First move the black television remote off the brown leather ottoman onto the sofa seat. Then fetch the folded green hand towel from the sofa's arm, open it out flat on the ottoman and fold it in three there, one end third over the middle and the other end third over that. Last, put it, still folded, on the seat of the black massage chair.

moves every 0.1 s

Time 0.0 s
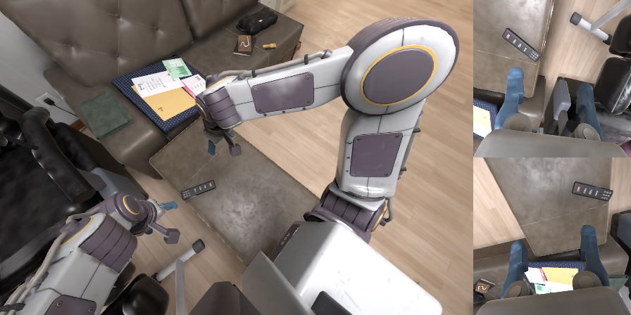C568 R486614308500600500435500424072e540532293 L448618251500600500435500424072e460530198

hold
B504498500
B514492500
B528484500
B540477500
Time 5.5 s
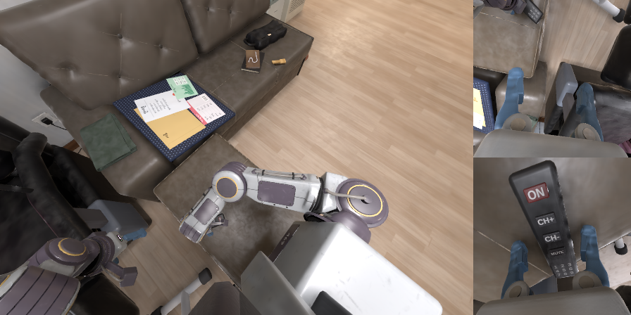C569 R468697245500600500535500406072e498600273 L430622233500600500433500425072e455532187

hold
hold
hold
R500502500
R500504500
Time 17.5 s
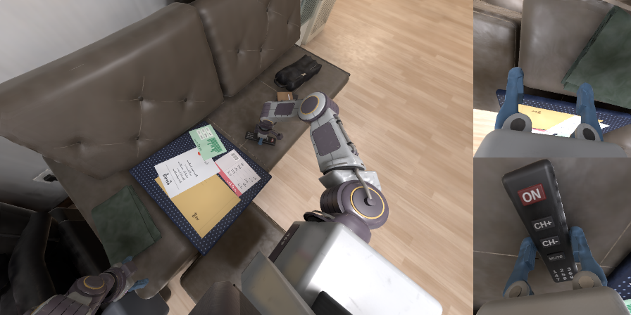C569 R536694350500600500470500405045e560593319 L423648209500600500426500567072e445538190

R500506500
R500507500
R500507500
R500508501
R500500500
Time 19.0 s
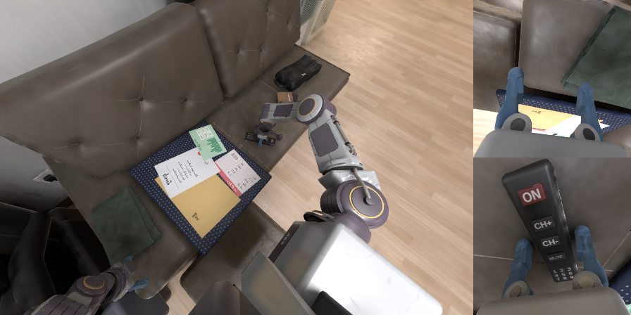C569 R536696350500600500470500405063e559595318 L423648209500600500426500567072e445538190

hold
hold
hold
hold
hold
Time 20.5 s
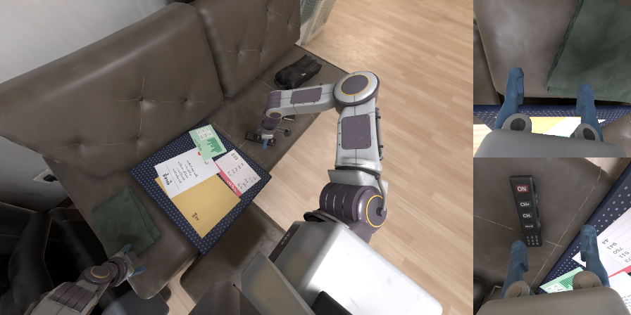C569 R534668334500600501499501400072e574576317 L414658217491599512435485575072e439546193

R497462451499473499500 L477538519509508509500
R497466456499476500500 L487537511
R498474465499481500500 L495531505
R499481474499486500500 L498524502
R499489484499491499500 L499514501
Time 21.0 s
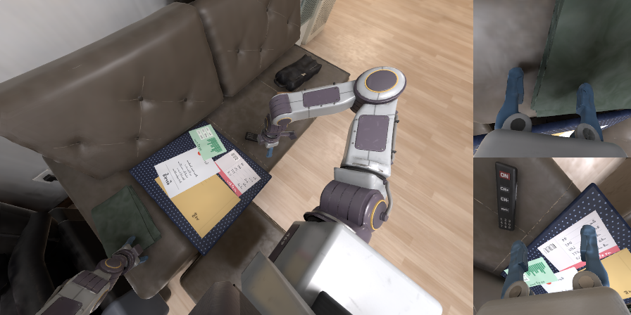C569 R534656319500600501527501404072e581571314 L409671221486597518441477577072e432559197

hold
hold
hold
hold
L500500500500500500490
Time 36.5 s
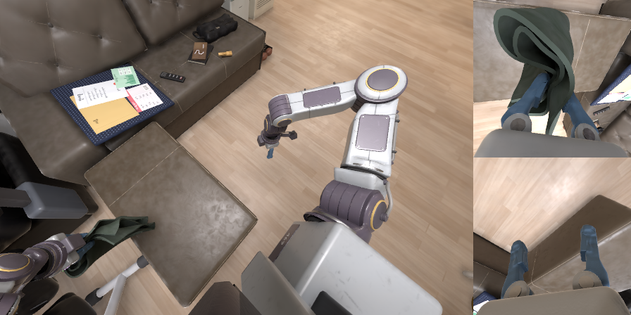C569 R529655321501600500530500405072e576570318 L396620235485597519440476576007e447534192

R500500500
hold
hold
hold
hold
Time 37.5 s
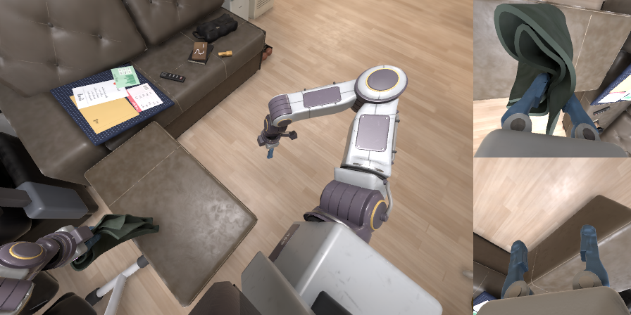C569 R529655321501600500530500405072e576570318 L400621241485597518439476575007e448534195

L531510552501496500500
L535511558501496500500
L538512562501495500500
L539512563501495500500
L539512564501495500500
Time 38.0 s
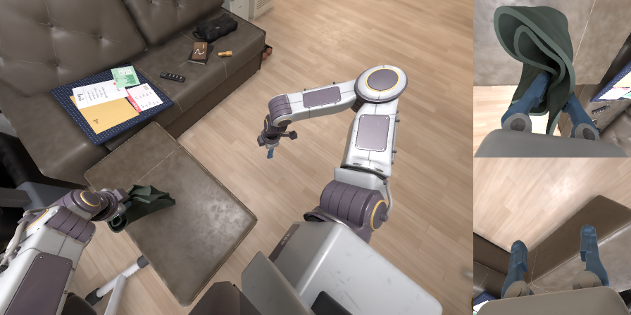C569 R529655321501600500530500405072e576570318 L413626264484597517434476572007e452539209

L539513563501495500500
L541515561501494500500
L543519556501494500500
L545526543501495500500e513529529
L546533527501496500500e506526521
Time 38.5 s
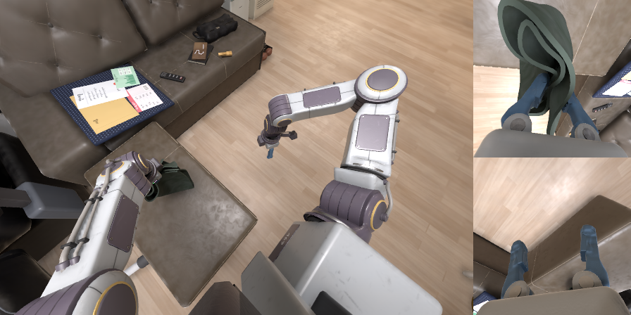C569 R529655321501600500530500405072e576570318 L430634286483597516430476567007e459550224

L543539507e497520512
L540542492e492515506
L537543480e490513504
L535543475e488514502
L534543472e488516503
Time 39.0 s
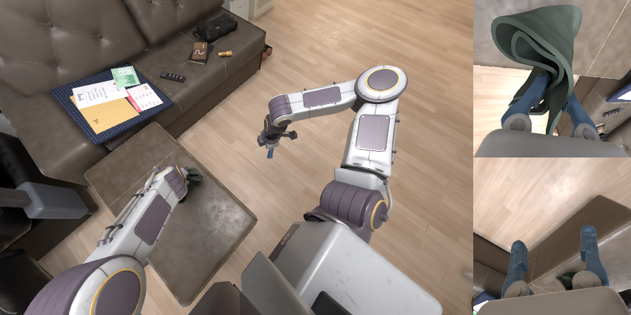C569 R529655321501600500530500405072e576570318 L445650282482597517429476566007e457556227

L534543471e492518505
L534544471500500500500e493522507
L534544471e492528508
L534544471e488535507
L534543471e487541506
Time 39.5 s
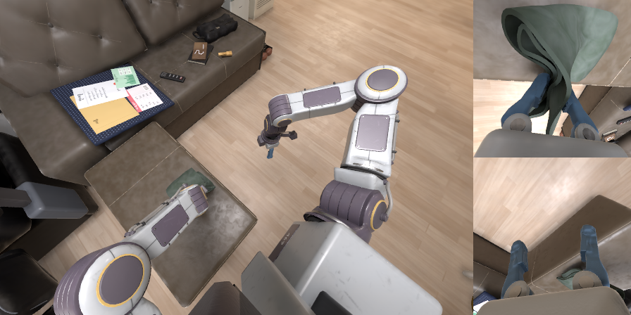C569 R529655321501600500530500405072e576570318 L459668271482597517429476566007e453566229

L534543471e489548506
L534542471e493547505
L532539473e496547504
L529535475e499542503
L525529477e502538501
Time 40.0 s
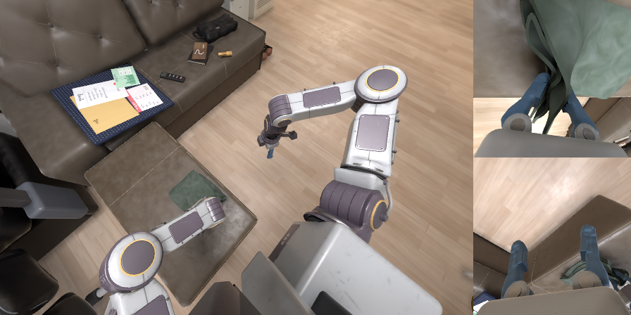C569 R529655321501600500530500405072e576570318 L471684260482597517429476566007e450584231

L523525479e502537499
L521522481e504532499
L519519483500500500510e503528498
L514514487500500500504
L509508492500500500511
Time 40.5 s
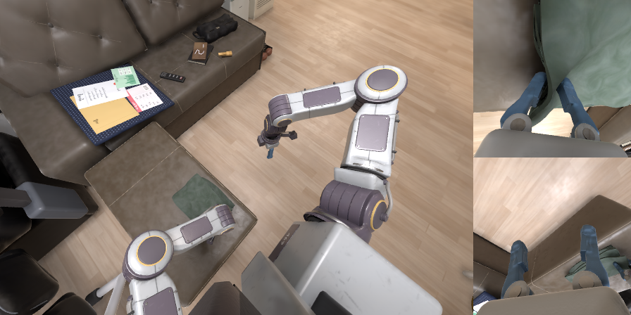C569 R529655321501600500530500405072e576570318 L479692253482597517429475566017e451596231

L506504494e501508499
L506501494500500500506e499508498
L511500489e502509499
L517500484499500500507e503512499
L520499482e507512501
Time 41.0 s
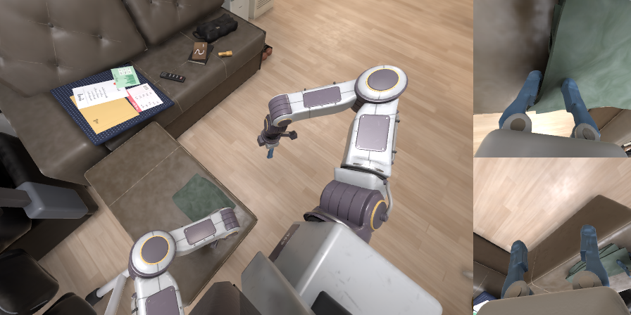C569 R529655321501600500530500405072e576570318 L483692250482597517429476566029e452599231

L522495481
L518484484500500500500
L514472488500499500504
L508464498500492499500
L504464507500484497507
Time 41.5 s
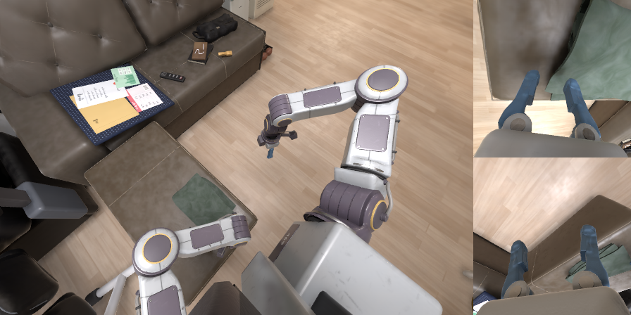C569 R529655321501600500530500405072e576570318 L489684245482597516426476563035e454598232

L502473513500473496500e500479504
L501482516500465494509e501482503
L500489518500460493500e503485503
L500493519500460493500e501494501
L500496515500470495500
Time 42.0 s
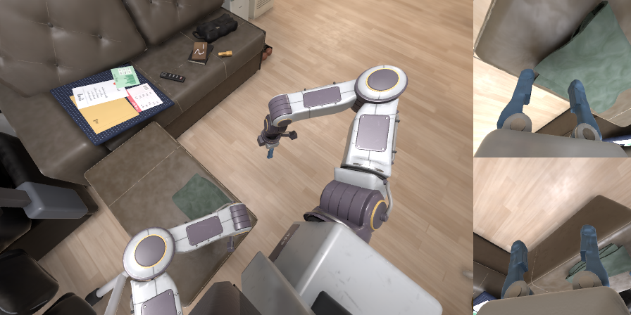C569 R529655321501600500530500405072e576570318 L489677251485598508404483522047e455591233

hold
hold
hold
hold
L500499507501486497506
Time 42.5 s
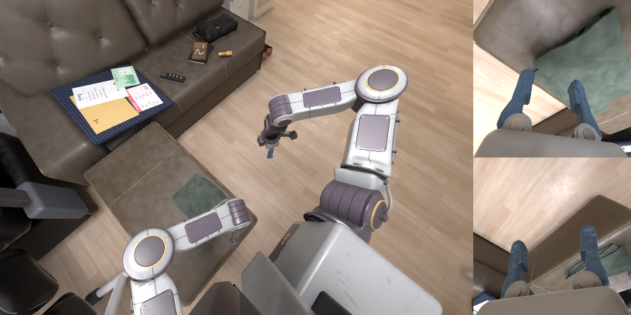C569 R529655321501600500530500405072e576570318 L489677253485599506402485512047e455592233

L500498514501473495513
L500497520500462493500
L500496522500459493518e500498500
L500496522500457493500e502500501
L501496522501458493509
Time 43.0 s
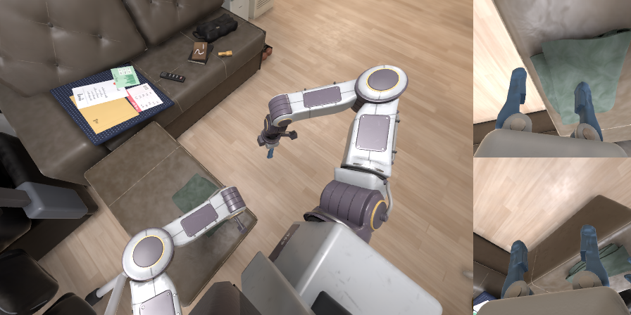C569 R529654321501600500530500405072e576570318 L489675260492600501408493463066e454592233

L501496520501461493500
L500497518501466494500
L500498514500473495500
L500499510500480496500
L501499506
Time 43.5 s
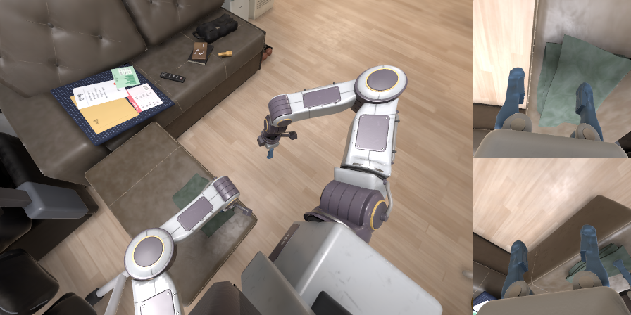C569 R531656321501600500530500405072e578571317 L491676267499600500430499429070e456595233

L500499503
hold
hold
L495504502
L489510504
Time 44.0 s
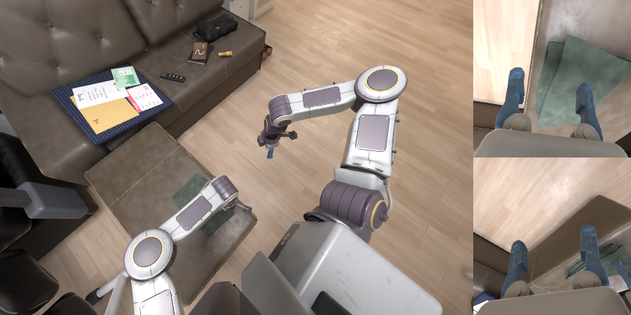C569 R531656321501600500530500405072e578571317 L491676267500600500432500427070e456595233

L480518508
L473525510
L471531511
L475533509
L483533506
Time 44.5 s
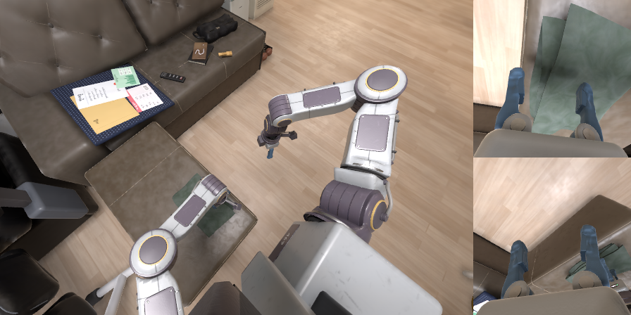C569 R531656321501600500530500405072e578571317 L481687271500600499432500427070e456600232

L491530503
L497525501
L499519500501500500490
L498512498
L496505496500500500478
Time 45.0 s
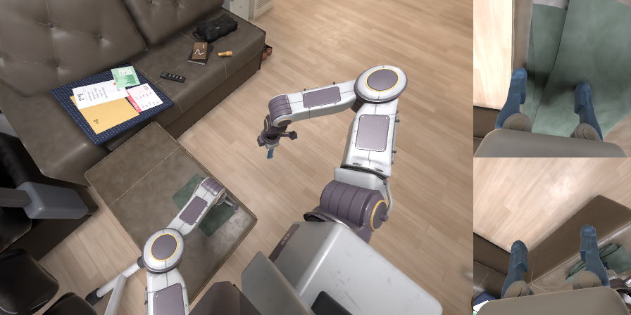C569 R531656321501600500530500405072e578571317 L479695271500600500432500427061e458605232

L494501494
L494500494500500500479
L494500493
L495501493501500500490
L494501492501500500490
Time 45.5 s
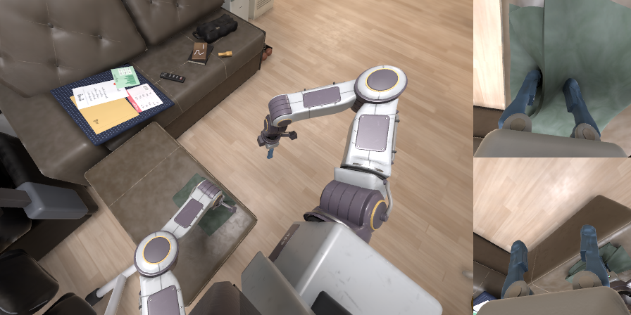C569 R531656321501600500530500405072e578571317 L477695269500600500432500427028e455605230

L493501492500500500490
L493501492500500499490
L493502492500500500490
L494502493500500500491
L495502494500500500494
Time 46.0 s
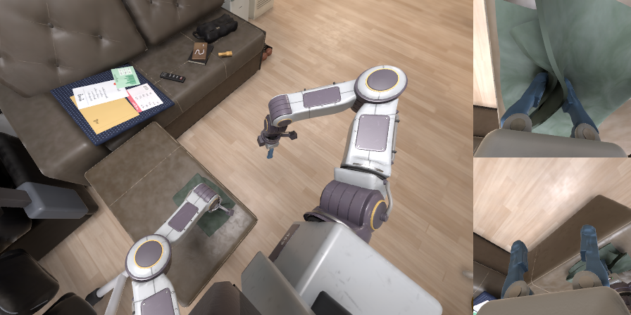C569 R531656321500600500530500405072e578571317 L474695266500600500432500427009e451604228

L497502496500500500495
hold
hold
L500500498
L498495496
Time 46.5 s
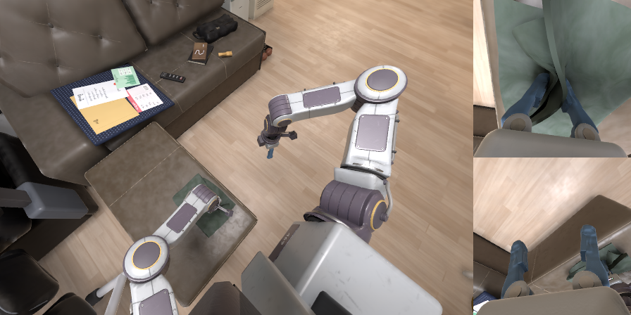C569 R531656321501600500530500405072e578571317 L474695265500600501432500427006e450604228

L496488495e490495495
L494479492
L492471490
L489465488
L486462486
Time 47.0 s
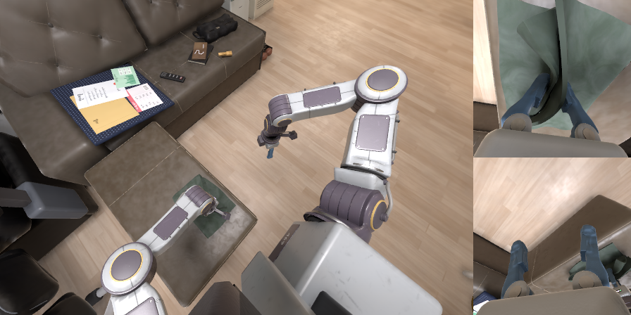C569 R529655321500600500530500405072e576570318 L469685262500600501432500427006e443598225

L485462484
L484463483
L487469486
L490476489
L494485493
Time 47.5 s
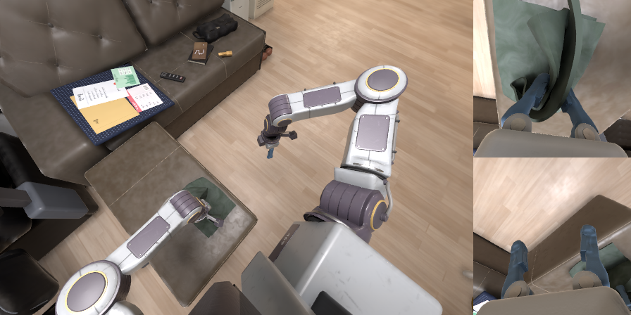C569 R529655321500600500530500405072e576570318 L464672256500600501432500427006e435589219

hold
hold
hold
hold
hold
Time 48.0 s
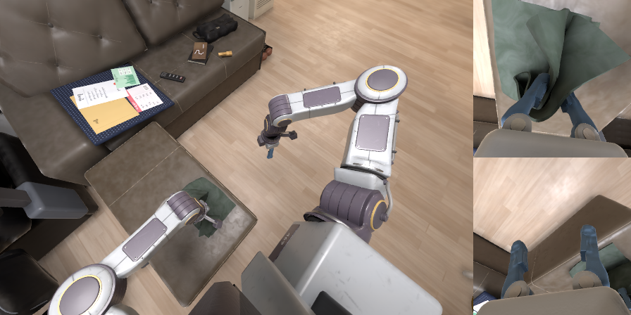C569 R529655321501600500530500405072e576570318 L463671256500600500432500427006e434587218

hold
hold
hold
hold
hold
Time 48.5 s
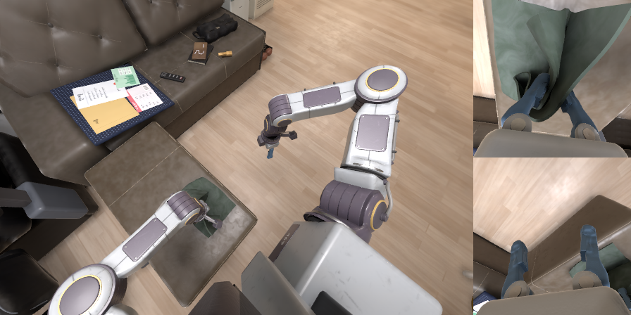C569 R529655321501600500530500405072e576570318 L463671256500600500432500427006e434587218

hold
hold
B503508499
B507522498
B511537496
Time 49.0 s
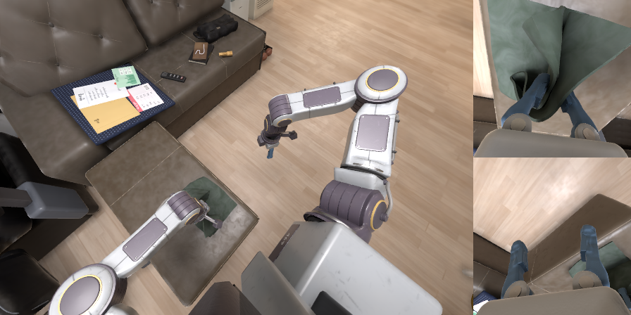C569 R529658320501600500530500405072e577573317 L464674255500600500431500427006e434590218

B514546495
B514545495
B511536497
B506519498
hold
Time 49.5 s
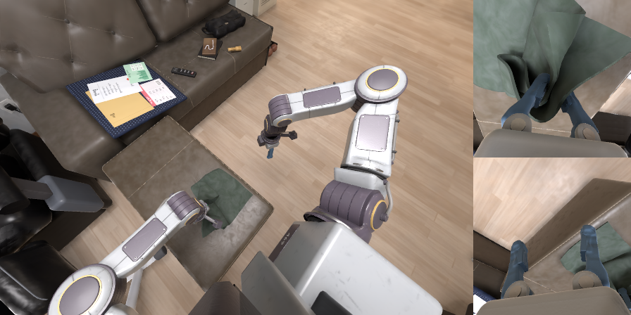C569 R531655319500600500529500404072e579570316 L465671254500600500431500427006e436587217

hold
hold
hold
L498500499
hold
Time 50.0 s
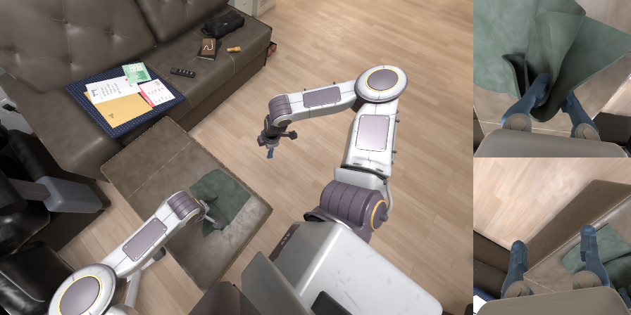C569 R531655319501600500529500404072e578570315 L465671254500600500431500427006e435587217

hold
hold
hold
hold
Le503486504
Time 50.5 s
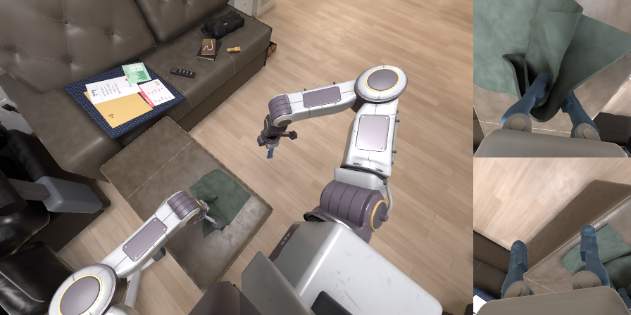C569 R531655319501600500529500404072e578570315 L465671254500600500431500427006e435588217

L501500500e511471510
Le516458513
Le524453516
Le531453517
Le536456517
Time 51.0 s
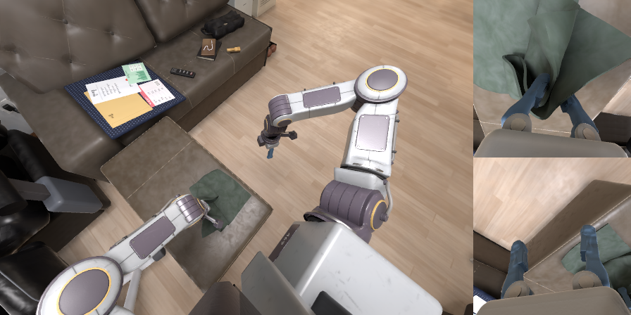C569 R531655319501600500529500404072e578570315 L466671255500600500431500427006e442574222

Le540461516
Le545467516
Le543475514
hold
hold
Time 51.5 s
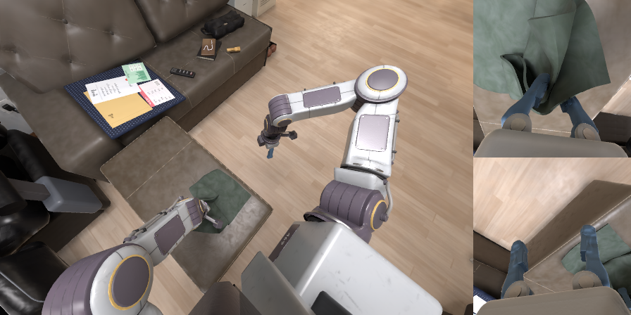C569 R531655319501600500529500404072e578570315 L465671254499600500431500427006e458561228

hold
hold
hold
hold
hold
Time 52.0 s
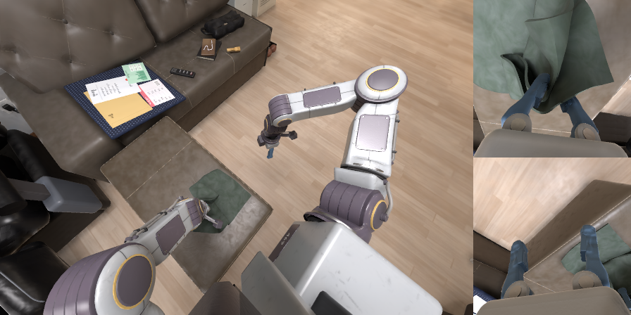C569 R531655319501600500529500404072e578570315 L465671254500600500431500427006e459561228

hold
L497500492
L494500482e484498491
L488500467e470498483
L484501456501500499500e463498477
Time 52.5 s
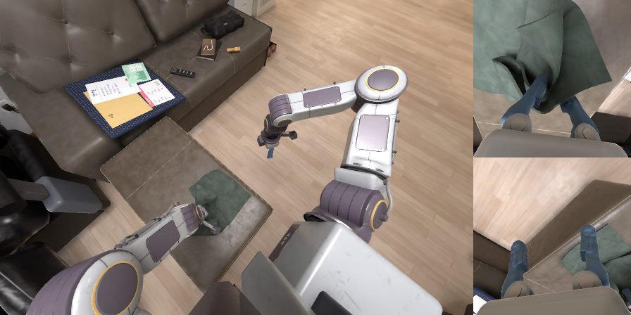C569 R531655319500600500529500404072e578570315 L463671248500600501431500427006e455560226

L479507451505499495500
L476514452509499490500
L475522458512498488500
L475527465512498488500
L478531472509499491500
